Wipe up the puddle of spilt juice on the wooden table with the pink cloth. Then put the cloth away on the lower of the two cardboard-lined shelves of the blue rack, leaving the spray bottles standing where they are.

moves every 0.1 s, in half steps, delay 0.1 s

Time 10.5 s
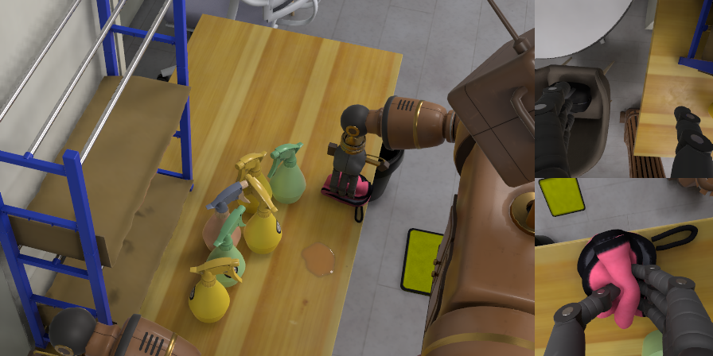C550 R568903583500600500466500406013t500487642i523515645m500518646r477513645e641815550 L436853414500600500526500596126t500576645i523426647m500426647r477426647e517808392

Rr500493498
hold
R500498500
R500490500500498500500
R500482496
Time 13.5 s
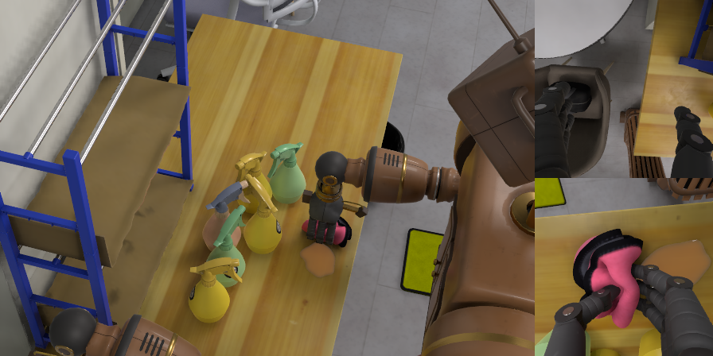C550 R551902546500600501474501404013t500487643i523513645m500518647r477512645e634834526 L436853414500600500526500597126t500576645i523426647m500426647r477426647e518808392

R494504473
R494506473
R494506473
R496504472
R496504472
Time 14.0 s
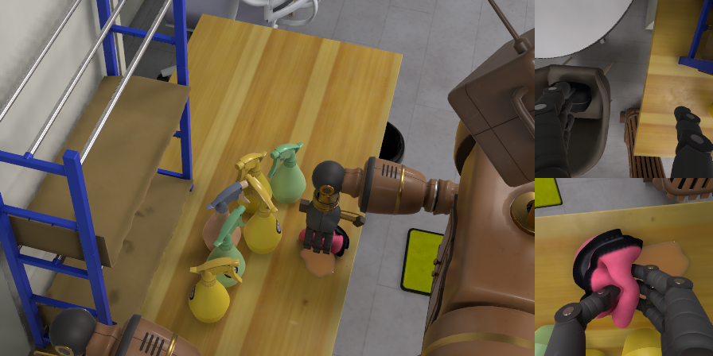C550 R549902539500600501474501404013t500487643i523513645m500518647r477512645e633837520 L436853414500600500526500597126t500576645i523426647m500426647r477426647e518808392

R494506473
R494506473
R493504472
R494504469
R495506471
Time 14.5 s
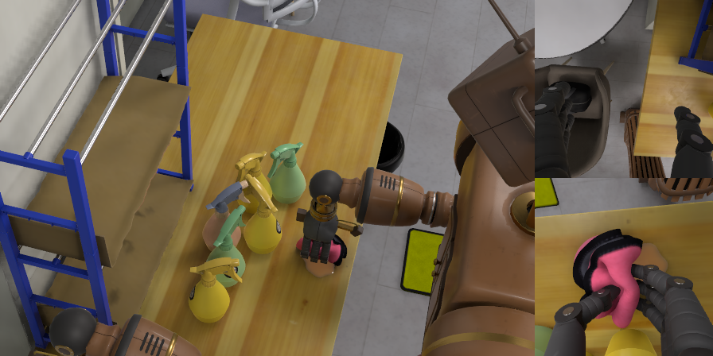C550 R547902532500600501474501404013t500487643i523513645m500518647r477512645e631840513 L436853414500600500526500597126t500576645i523426647m500426647r477426647e518808392

R495506471
R497506470m500486495
R497506470
R495506471
R495506471
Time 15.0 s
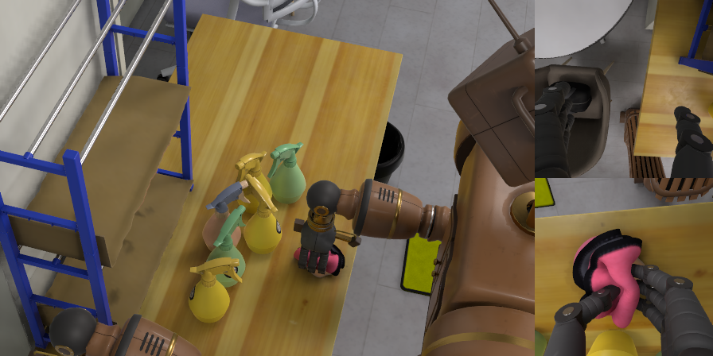C550 R546902525500600501474501404013t500487643i523513645m500518647r477512645e629842505 L436853414500600500526500597126t500576645i523426647m500426647r477426647e518808392

R495506471
R495506471
R495504471
R495504471
R495506471
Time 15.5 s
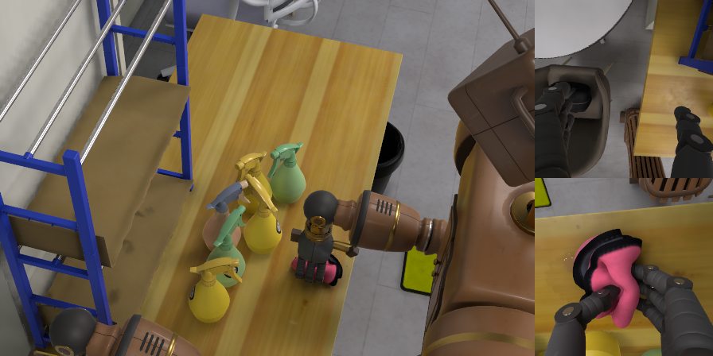C550 R544902518500600501474501404013t500487643i523513645m500518647r477512645e627843497 L436853414500600500526500597126t500576645i523426647m500426647r477426647e518808392

R495506471
R496504472
R496504472
R495506471
R495506471
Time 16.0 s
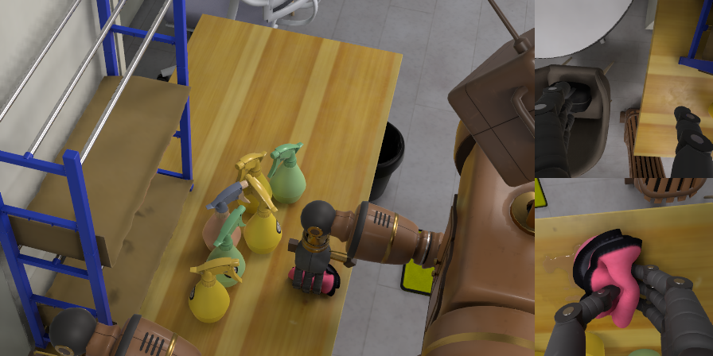C550 R542902511500600501474501404013t500487643i523513645m500518647r477512645e625844489 L436853414500600500526500597126t500576645i523426647m500426647r477426647e518808392

R493506472
R493504472
R496504481
hold
hold
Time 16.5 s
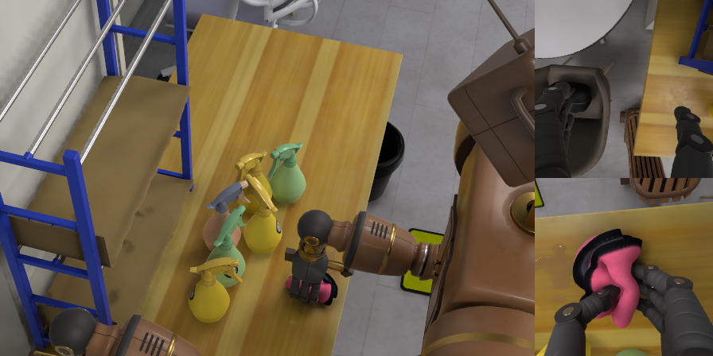C550 R540902505500600501474501404013t500487643i523513645m500518647r477512645e623844482 L436853414500600500526500597126t500576645i523426647m500426647r477426647e518808392

hold
hold
hold
hold
R508506507
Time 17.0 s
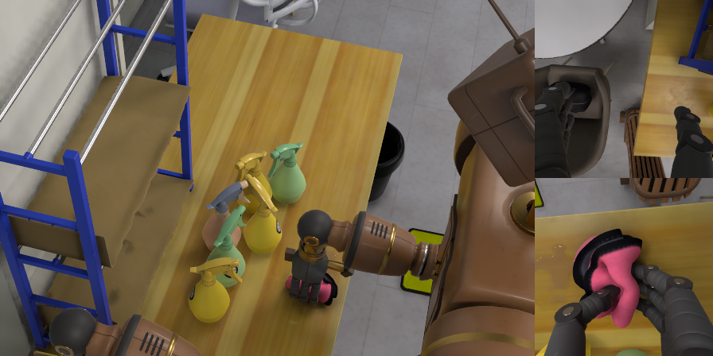C550 R540902505500600501474501404013t500487643i523513645m500518647r477512645e623844482 L436853414500600500526500597126t500576645i523426647m500426647r477426647e518808392

R515504515
R518504520
R517506523
R518506524
R518506524
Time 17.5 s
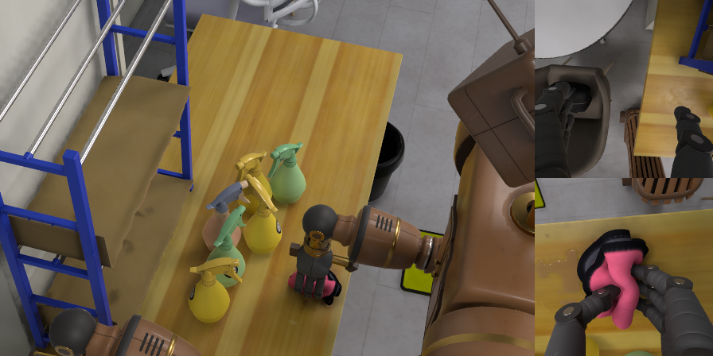C550 R543902509500600500474500404013t500488643i523513645m500517647r477512645e626844486 L436853414500600500526500597126t500576645i523426647m500426647r477426647e518808392

R515504524
R512504525
R510504526
R510504526
R510504526
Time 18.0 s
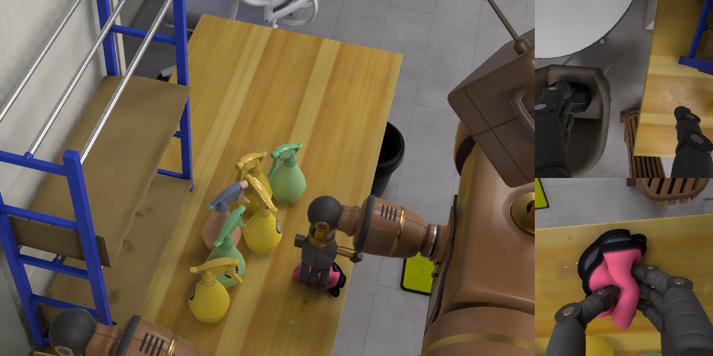C550 R546902515500600500474500404013t500487643i523513645m500517647r477512645e629843494 L436853414500600500526500597126t500576645i523426647m500426647r477426647e518808392

R510502526
R509502525
R508502523
R509504525
R509504525
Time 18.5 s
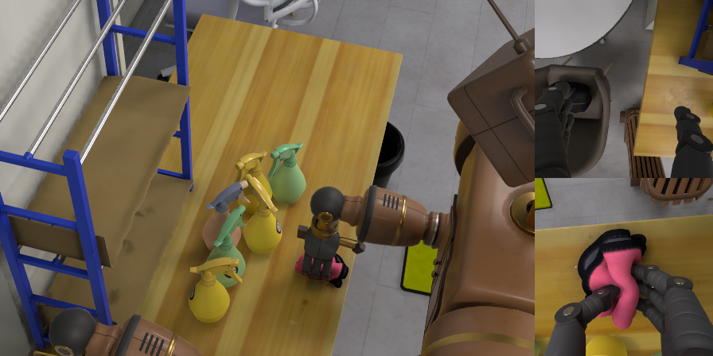C550 R548902521500600501474501404013t500487643i523513645m500517647r477512645e631842501 L436853414500600500526500597126t500576645i523426647m500426647r477426647e518808392

R509504525
R510504526
R508504527
R507504526
R507502526
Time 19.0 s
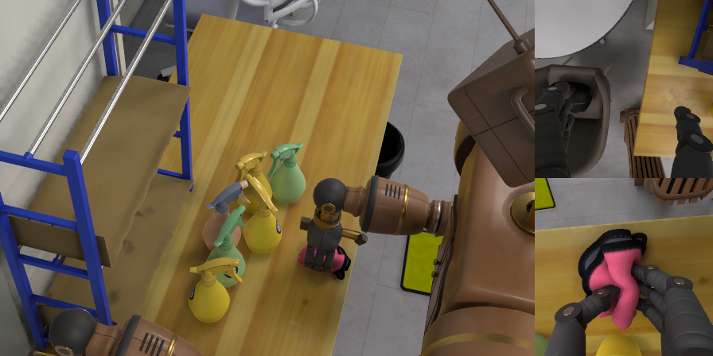C550 R550903527500600500474500404013t500487643i523513645m500518647r477512645e633841508 L436853414500600500526500597126t500576645i523426647m500426647r477426647e518808392

R507502526
R507504526
R507504526
R508502527
R510502526
